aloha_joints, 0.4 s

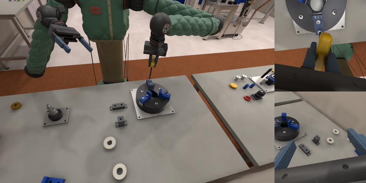R joints 34 30 -23 143 -136 78 -8, 619 -63 340, 67 65 -36, 74 -52 44, 110. L joints 73 63 -67 129 -91 101 51, 590 282 228, 0 -1 -100, -24 -97 1, 17. Torso joints 681. Camera 1131 113 648, -64 12 -76, 11 99 6
[1.277, 1.097, -1.162, 2.257, -1.584, 1.761, 0.892, 0.16, 0.587, 0.517, -0.400, 2.494, -2.369, 1.366, -0.147, 1.00, 0.681]

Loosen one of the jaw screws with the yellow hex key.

[1.283, 1.099, -1.166, 2.260, -1.582, 1.763, 0.021, 0.00, 0.588, 0.517, -0.399, 2.494, -2.368, 1.367, -0.147, 1.00, 0.680]
